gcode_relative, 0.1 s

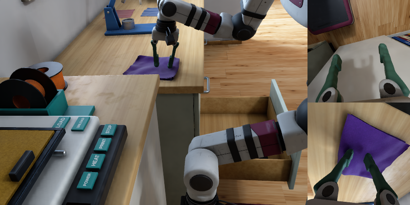R 420 -323 789, 14 2 -99, 99 1 14, 30. L 284 212 592, 0 0 -100, 0 100 0, 100. Camera 275 648 1239, 17 -83 -53, -99 -14 -9

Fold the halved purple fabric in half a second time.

T1 G91 G1 X14.1 Y4.1 Z5.3
